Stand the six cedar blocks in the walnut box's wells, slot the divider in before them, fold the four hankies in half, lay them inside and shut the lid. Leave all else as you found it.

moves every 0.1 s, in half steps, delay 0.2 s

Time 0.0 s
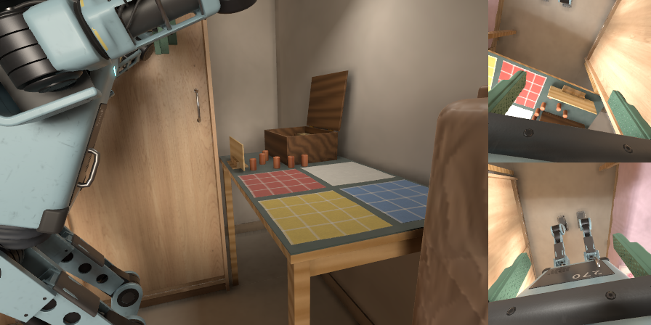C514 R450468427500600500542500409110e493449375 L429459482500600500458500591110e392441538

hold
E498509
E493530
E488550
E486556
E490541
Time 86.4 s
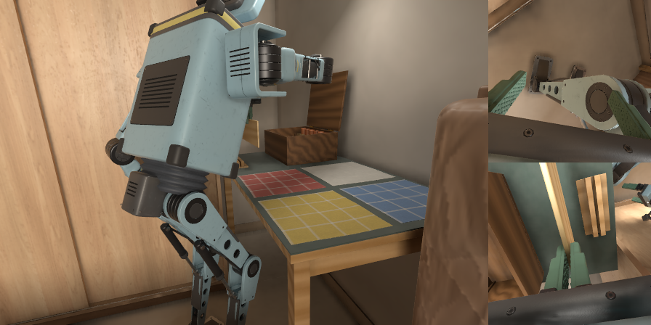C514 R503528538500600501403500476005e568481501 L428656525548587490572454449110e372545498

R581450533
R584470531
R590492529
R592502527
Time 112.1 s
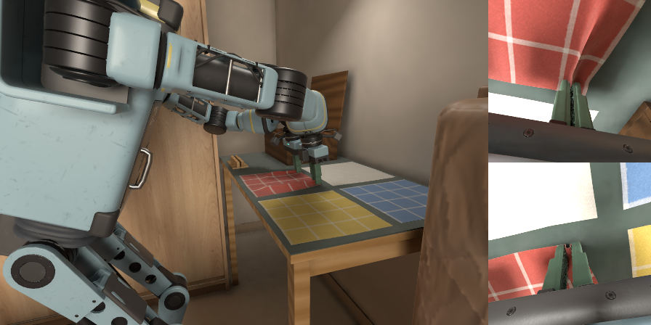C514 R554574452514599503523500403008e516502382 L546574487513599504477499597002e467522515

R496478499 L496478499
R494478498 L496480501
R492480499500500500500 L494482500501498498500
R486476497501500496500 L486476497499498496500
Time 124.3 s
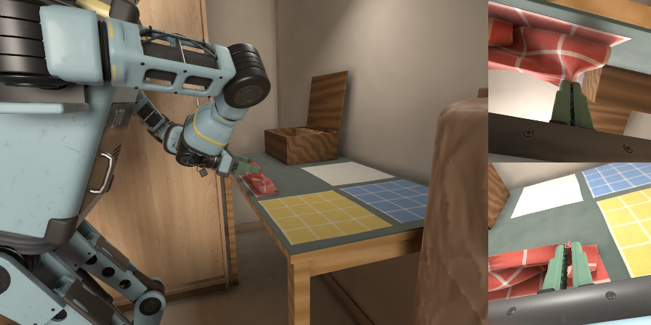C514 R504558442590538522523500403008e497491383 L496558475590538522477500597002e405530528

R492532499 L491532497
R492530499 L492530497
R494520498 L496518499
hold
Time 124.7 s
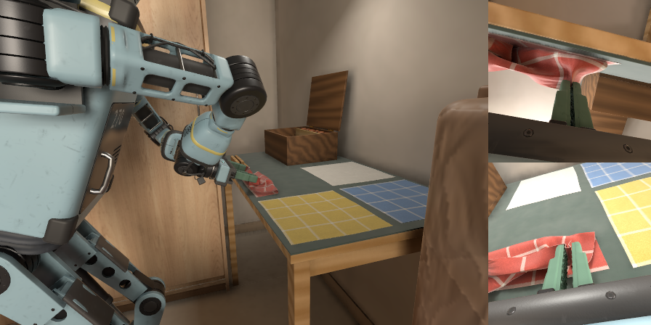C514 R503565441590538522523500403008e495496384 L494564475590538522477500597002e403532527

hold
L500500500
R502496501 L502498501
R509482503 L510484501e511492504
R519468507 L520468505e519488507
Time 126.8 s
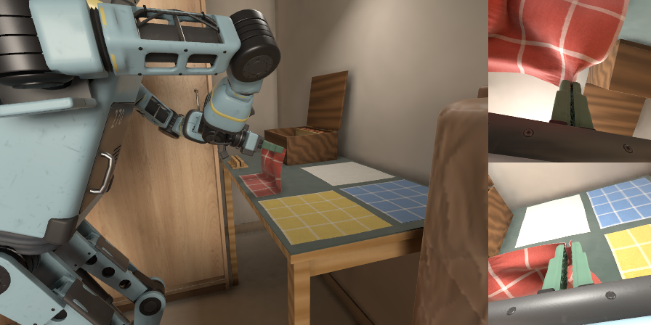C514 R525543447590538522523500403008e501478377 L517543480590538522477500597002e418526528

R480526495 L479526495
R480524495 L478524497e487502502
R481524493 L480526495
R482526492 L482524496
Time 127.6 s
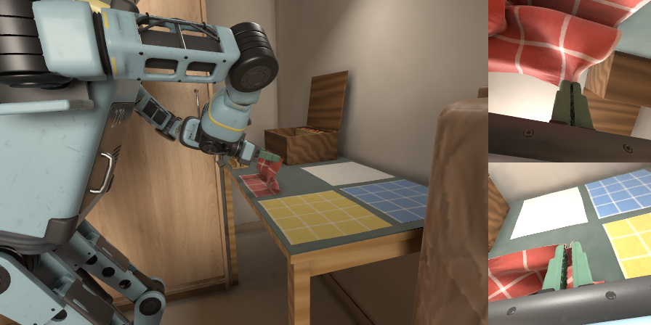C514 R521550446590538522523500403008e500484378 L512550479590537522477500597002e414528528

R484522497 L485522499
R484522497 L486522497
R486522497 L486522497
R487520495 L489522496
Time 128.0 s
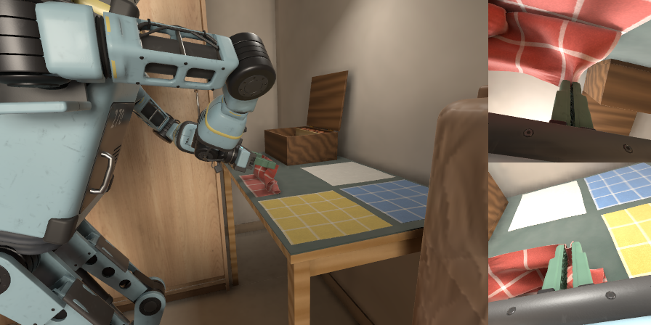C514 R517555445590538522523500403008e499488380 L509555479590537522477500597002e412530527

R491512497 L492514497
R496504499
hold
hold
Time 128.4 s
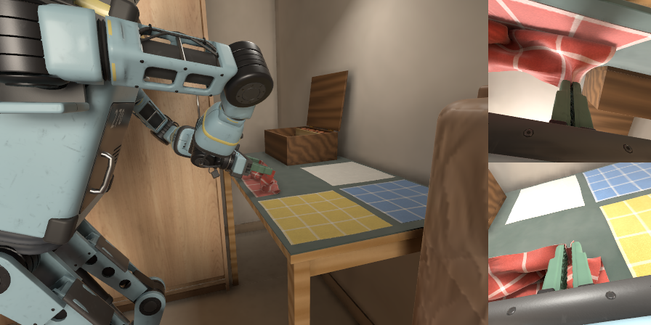C514 R515559444590538522523500403008e498491381 L507559478590537522477500597002e410531526

R508486503499500504500 L508484503499500504500
R516472503497500508500e512478483 L515468505497500508500e522480510
R520464505497500508500 L519462507497500509500
R518466504497500508500 L517466506499500510500
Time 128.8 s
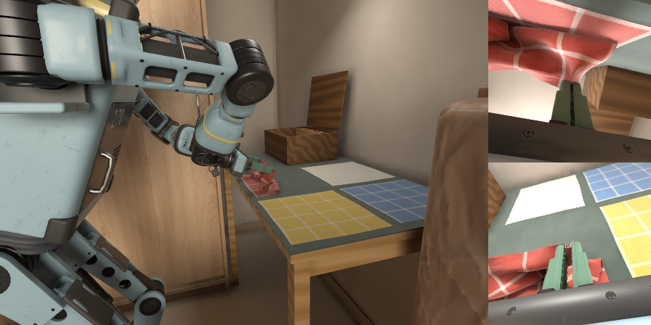C514 R516557445589539522523500403008e498490381 L508557478590539522477500597002e410531527

R518462504499500508500 L518464504499500510500
R520464505499500510500 L518466502497500509500
R523472506496500511500 L524472504497500509500
R528480505496500511500 L528480505496500511500
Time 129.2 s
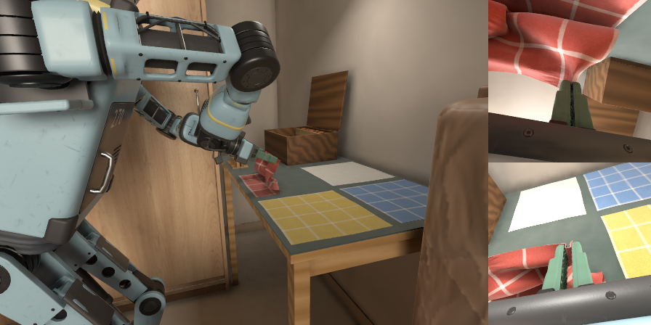C514 R520550445587545521523500403008e501483377 L511549479587546521477500597002e415526528

R529482508498500512500 L532484507498500512500
R530484506498500512500 L532484507498500512500
R532482507498500512500 L530484506496500511500e534480499
R533486507497498514500 L530488506495500513500
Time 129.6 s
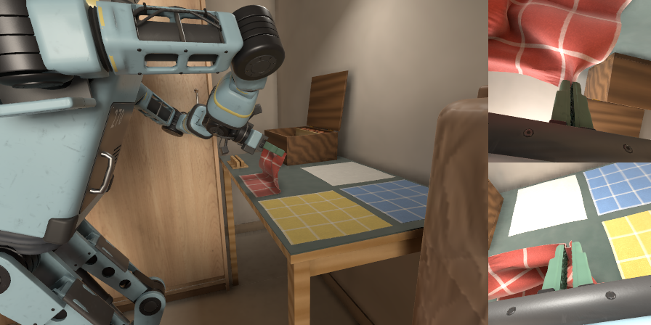C514 R525545447582553520523500403008e502478373 L517545480582553520477500597002e421524528

R537504509497498516500 L533504507497500516500
R540524507497500516500 L538522507496500518500
R540536507496500518500 L542534508496500518500
R542536508496500518500 L543534511496500518500
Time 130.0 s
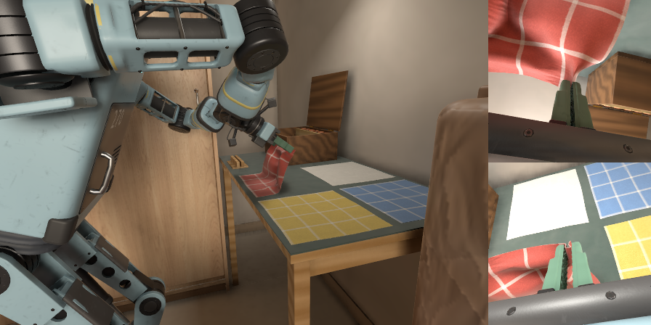C514 R533544448576562519524500403008e504476370 L524545482576562518477500597002e429520527

R542536508496500518500 L541536510496500518500
R540534507496500518500 L541534510494500517500
R533532507497500516500 L533532509495500513500
R525530507498500512500 L525528507499500510500
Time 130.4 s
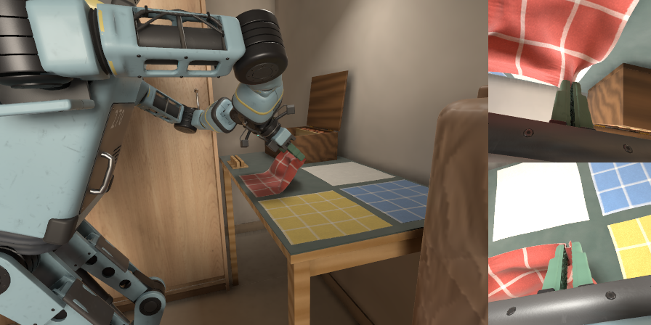C514 R542552450567572516523500403008e504481370 L534552484567572516477500597002e436521523

R519528507497500508500 L520528505499500510500
R517526506497498508500 L519528507497500509500
R517528506497498509500 L517530506497500508500
R520528505499500508500 L519528507497500508500
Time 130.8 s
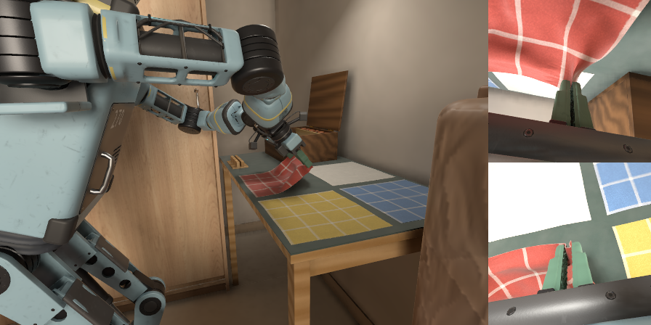C514 R547559451561578514523500403008e502486373 L539559485561578515477500597002e441521519

R520528505499500508500 L520528505499500510500e520494486
R520526505497500509500 L519526507499500510500
R520526505497500509500 L518526504497500508500
R518524502499500508500 L516528503497500508500
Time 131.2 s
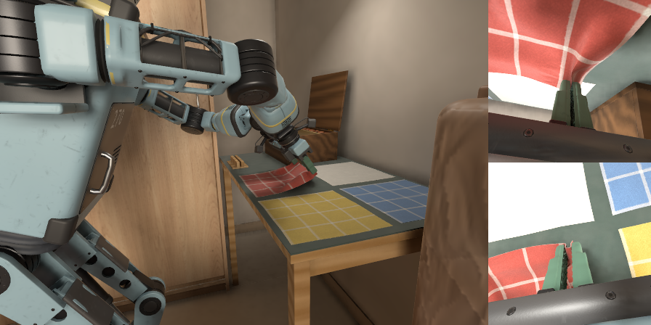C514 R552565452555582514524500403008e501491376 L543565487555582514477500597002e444521516

R512514502 L512516502
L504504499499500502500
hold
hold
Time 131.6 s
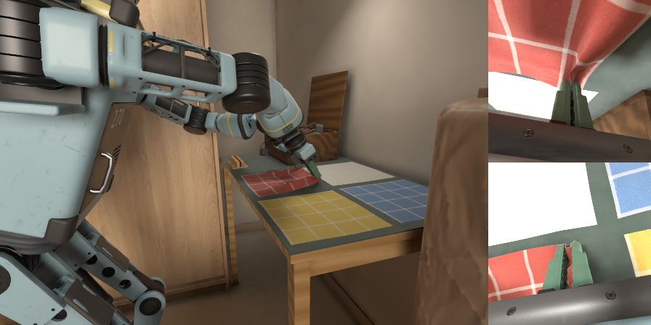C514 R555569453551585513524501403008e498495379 L546569487552585512477500597002e448521513

hold
R501500496498500499515 L501500504500500500514
R502500494498500499512 L500500506500500500518
R502500494 L500500506
R502502494500500500508 L499500504500500500511
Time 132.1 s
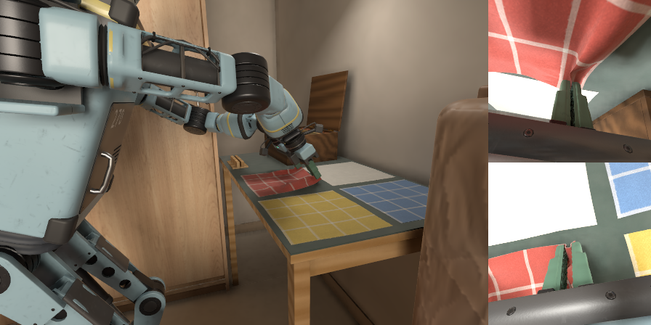C514 R555569453552585513524500403014e498495380 L546569487552585512477500597005e448521513

R502502494 L498500506
R502502494500500500514 L498500506500500500510
R502502494 L498502506
R502502494500500500510 L500502506500500500510
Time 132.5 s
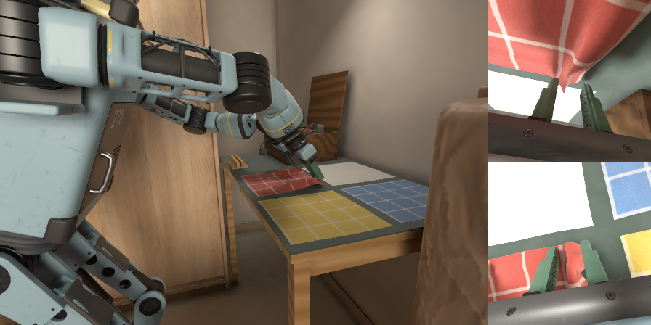C514 R555569452552585512524500403030e498495379 L546569489552585512477500597030e447521514

R502502494 L500500506
R500498494 L498498506
R494484492501500504500 L494484504499500504500
R491470490499500508500 L490470503499500508500
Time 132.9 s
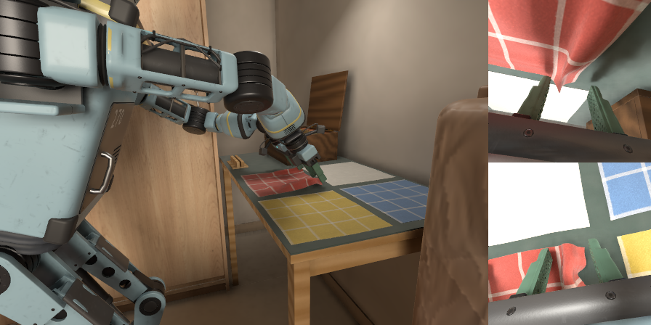C514 R556569450552585512524500403050e499495377 L546569490552585512477500597050e447521514

R491462490497500509500 L490460503499500508500
R488466492499504510476 L489466502499502510476
R486478493501516511500 L487478502501514511500
R486490493505526510500 L485488499503528510500
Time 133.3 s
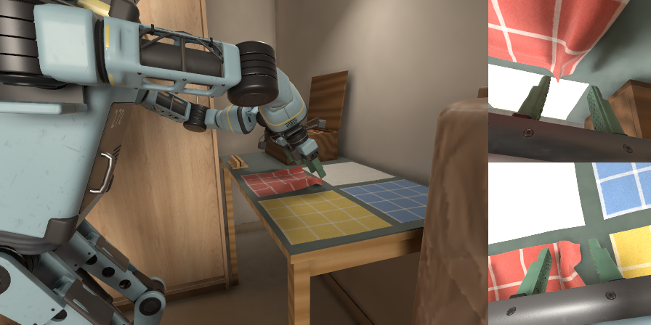C514 R554564448548587512524500403050e501491374 L544564491548587512477500597050e447518516

R483498494507532511500 L482498496505534510500
R484496490505534510500 L482498496507534511500
R482498492505534510500 L482498496507534511500
R484498492507536511500 L483498494507534511500e498482512
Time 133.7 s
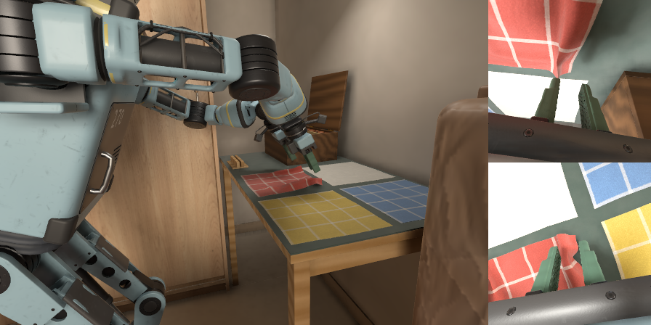C514 R551561447543590507507504400026e502489374 L541561491543590506494497600026e447516518

R483498494507536511500 L481498493507534511500
R483498494505534510500 L480496495507534511500
R482498496505534510500 L480496497505534510500
R482498496507534511500 L482498498505534510500
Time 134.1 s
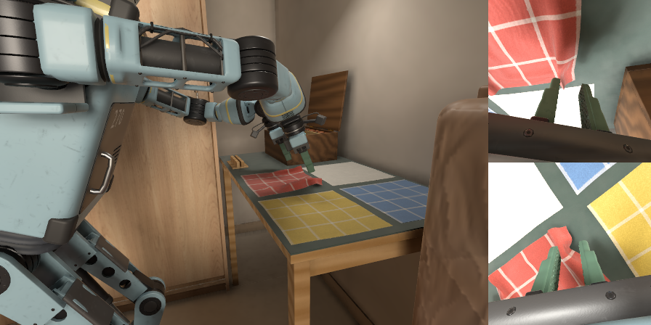C514 R547560445536593501480508402026e501489375 L537560489537593501519492598026e446512520

R485496495507534511500 L482498498507534511500
R484496492507534511500 L482498496507534511500
R483496494507534511500 L480498497507534511500
R483498494505534510500 L480496497505534510500
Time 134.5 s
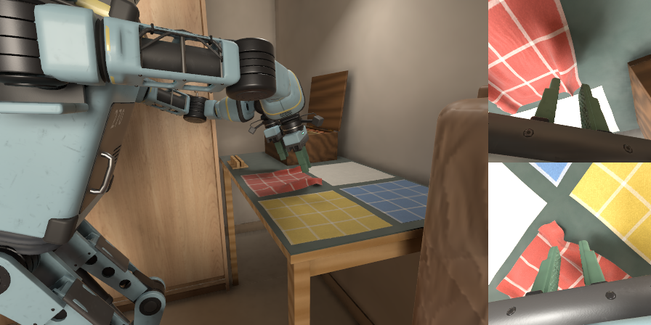C514 R544560444529596496456510411026e500490376 L533560489529596497544490589026e446510521

R482498496505534510500 L482496498505534510500
R480498495507532511500 L482496498507534511500
R481496493507532511500 L482496496507534511500
R483496494505534510500 L483496494507534511500
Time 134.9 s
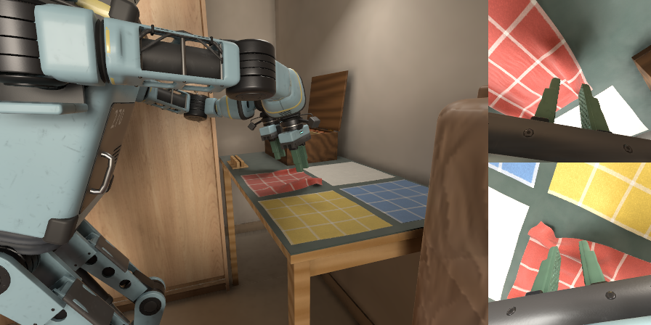C514 R540559443520598495434509426026e501490376 L529559488521598494566490574026e447508522

R482498496505534510500 L484496497507532511500
R482498496507534511500 L482498498507532511500
R482496496507534511500 L481498500505534510500
R482496496505534510500 L481496500505534510500e506486500
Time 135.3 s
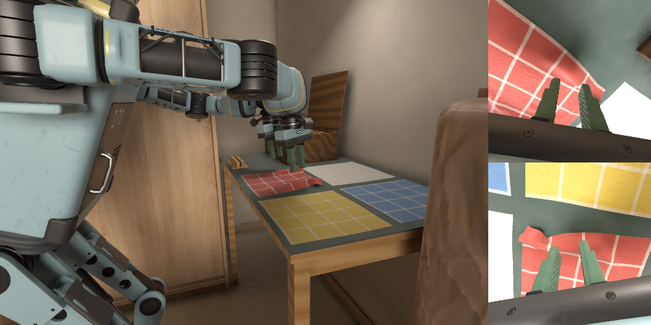C514 R536558442511599495417507445026e501490374 L525558487511599496583493555026e448507521

R482498496505534510500 L481496500507534511500e506484500
R484498497507532509500 L484498499507532511500
R491498497504520506500 L488500498504520508500
R496498499
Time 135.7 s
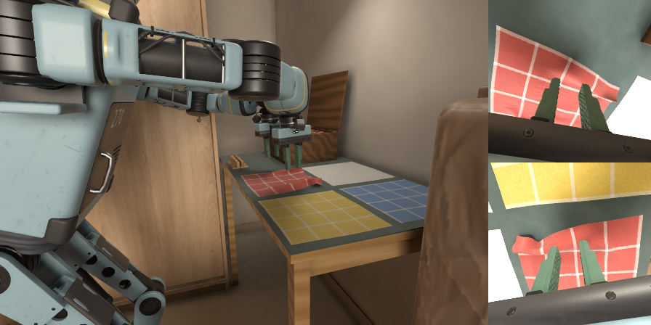C514 R532557441503600498405502468026e502491371 L521557488503600498595498532026e449504521

hold
hold
B501500500
B510498500
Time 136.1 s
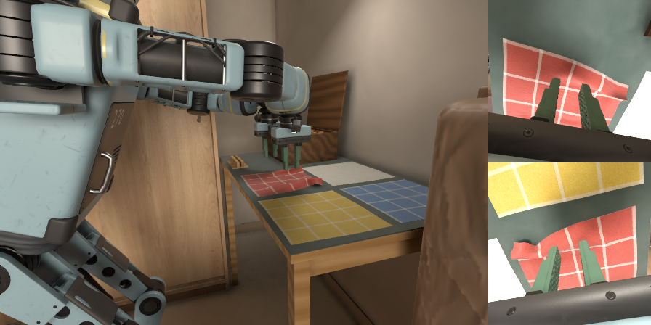C514 R531557441500600500403500477026e503491370 L519557487500600500597500523026e450503521

B524496499
L506502500500500500500 B539494499
B547493499
B546493499
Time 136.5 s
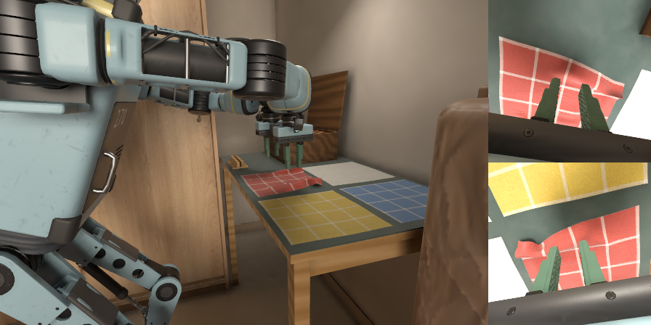C514 R534556441501600500403501476026e507491370 L523557487500600500597500523026e454503521

B535495499
B519497500
hold
hold
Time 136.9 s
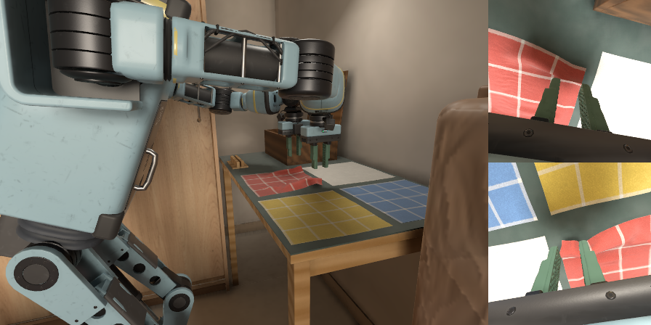C514 R555558442500600500403499477026e526491371 L544558489500600500597501523026e474503523

hold
L502502501
hold
hold
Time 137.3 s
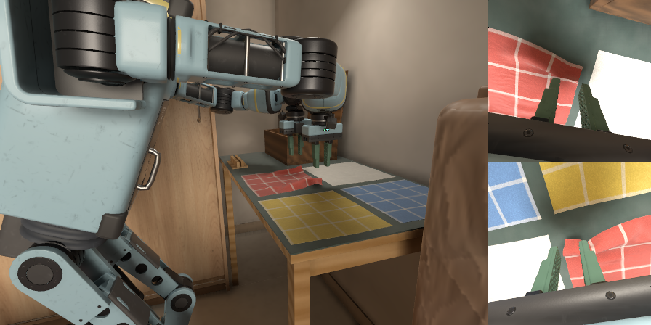C514 R555557443500600500403500477026e527491372 L543557489500600500597500523026e475503523

hold
R500518506500500500482 L497518508500500500482
R500536513 L499538515
R497546514 L499548516
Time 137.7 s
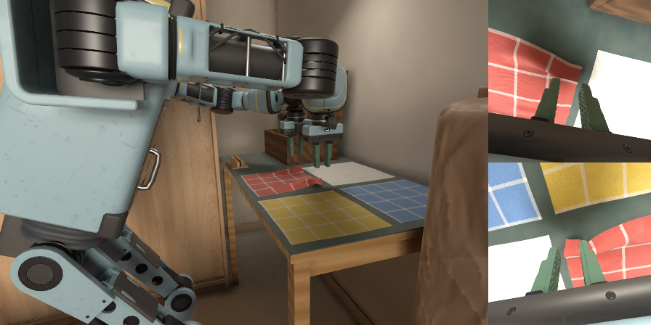C514 R555557442500600500403500477026e527491371 L544557489500600500597500523026e475504523

R497542514 L499544515
R497534509 L500536506
R497528508 L500528500
R500526506 L501524496
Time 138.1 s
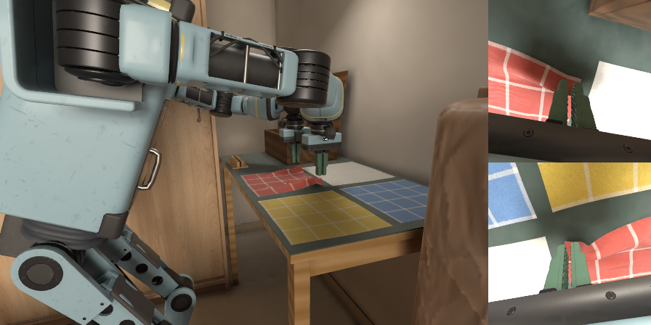C514 R555566445500600500403500477006e525496376 L544566492500600500597500523006e473507523

R500526506 L499524496
R499518504 L499520496
R500512500 L500514500
R500510500 L502508501
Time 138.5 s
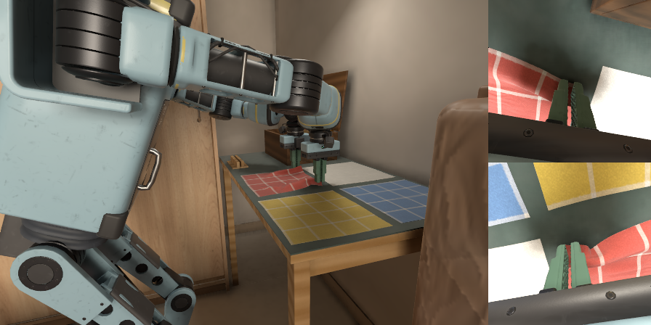C514 R554571447500600500403500477006e522499379 L544572492500600500597500523006e473509522

R500510500 L500508500
L500506500
hold
L500504500500500500497
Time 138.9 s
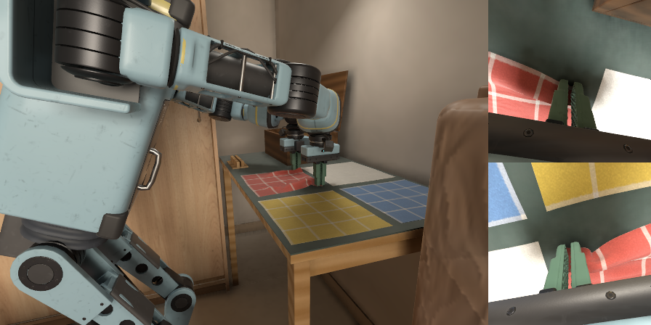C514 R555574447500600500403500477006e522500380 L544574491500600500597500523006e473511521

hold
L500504500500500500508
hold
hold
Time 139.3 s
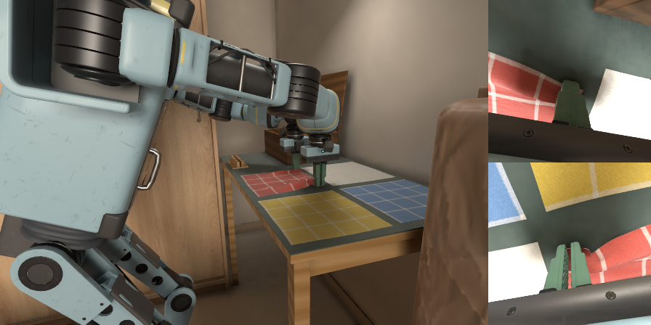C514 R554574447500600500403500477006e522500380 L544574491500600500597500523000e473511521

hold
R502500494 L498504506
R504500489 L498504512
R506502487 L496504518
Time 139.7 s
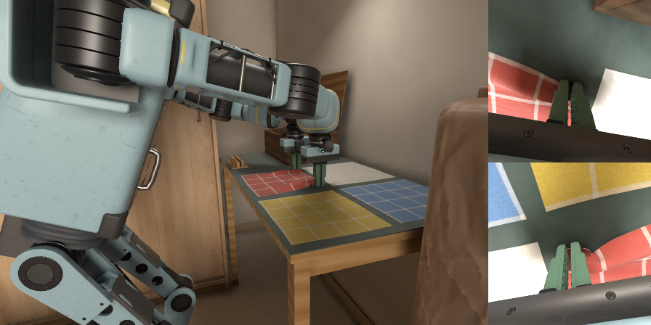C514 R554574447500600500403500477006e522500380 L544574492500600500597500523006e473511521

R506502487 L495504520
R505500487 L495502520
R505500487 L495502520
R505500487 L496502518
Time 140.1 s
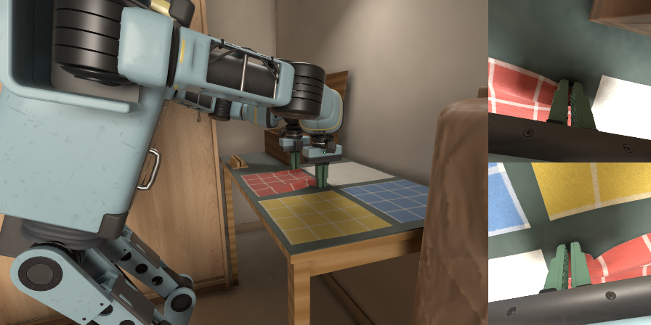C514 R555574444500600500403500477006e523500377 L544574494500600499597500523006e472510522

R505500487 L497502516
R505500485 L497502516
R505500487 L497502516
R503500492
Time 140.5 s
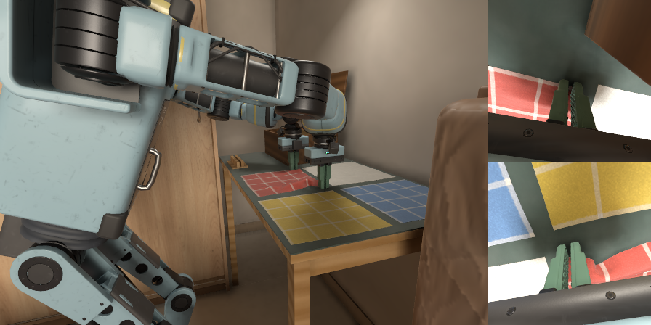C514 R556574441500600500403500477006e525500374 L543574497500600500597500523006e471510523

L498502506
hold
hold
hold
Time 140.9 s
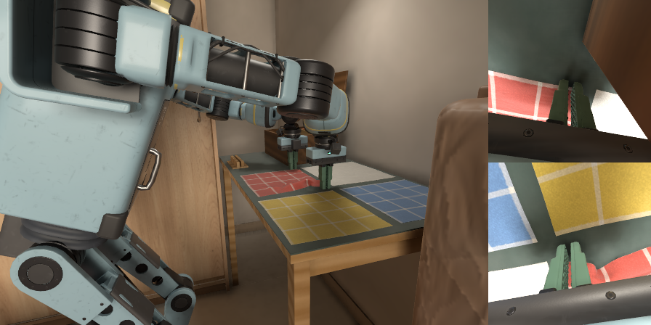C514 R557574439500600500403500477006e525500372 L542574499500600500597500523006e470510524

R497486501500500500522 L501496498502500501522
R497474503 L500492494
R496466505 L499488489
R496468507 L499488489
R492480518 L502492488
